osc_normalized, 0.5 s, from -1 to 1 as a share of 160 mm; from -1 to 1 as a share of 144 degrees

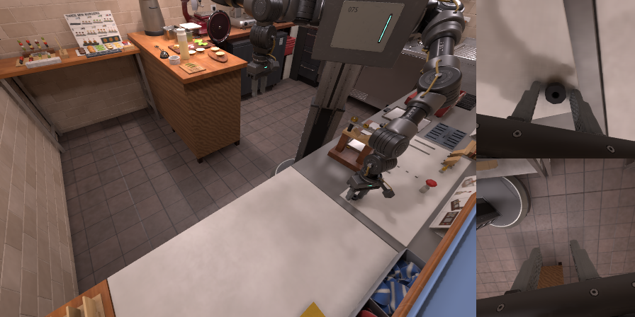R 432 -351 1182, 0 0 -100, 89 -45 0, 42. L 603 137 881, 0 0 -100, 47 -88 -1, 44. Base. Camera 1214 -164 1580, -66 -24 -71, -34 94 0

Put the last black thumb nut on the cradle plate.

[0.000, 0.000, 0.000, 0.000, 0.000, 0.000, 0.24, 0.002, -0.002, -0.001, 0.000, 0.000, 0.000, 0.90, 0.000, 0.000, 0.000]
